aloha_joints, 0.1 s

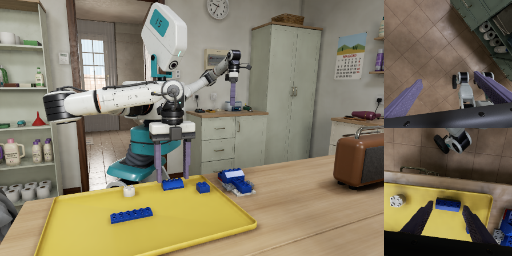R joints 81 96 -70 125 97 -98 -99, 303 -423 40, 0 0 -100, 78 63 0, 73. L joints 133 61 -98 106 -61 111 -121, 368 301 217, 0 -1 -100, 15 -99 1, 128. Torso joints 279. Base. Camera 570 -1047 315, -31 93 -18, 95 31 1
[2.314, 1.056, -1.710, 1.854, -1.058, 1.943, -2.117, 1.00, 1.406, 1.684, -1.216, 2.185, 1.696, -1.717, -1.734, 0.57, 0.279, 0.000, 0.000, 0.000]

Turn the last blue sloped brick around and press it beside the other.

[2.314, 1.056, -1.710, 1.854, -1.058, 1.943, -2.117, 1.00, 1.398, 1.687, -1.223, 2.188, 1.688, -1.703, -1.735, 0.57, 0.279, 0.000, 0.000, 0.000]
